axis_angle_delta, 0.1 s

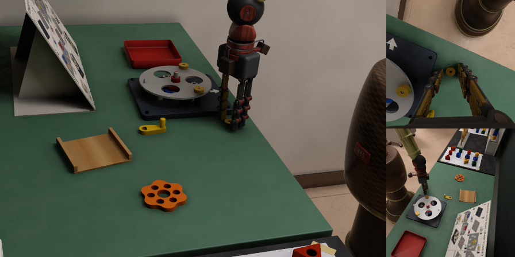R 508 -139 26, 0 0 -100, -40 92 0, 40. Camera 1029 952 693, -31 -80 -51, -95 31 9

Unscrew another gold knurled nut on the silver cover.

position: 0.0 0.0 2.6
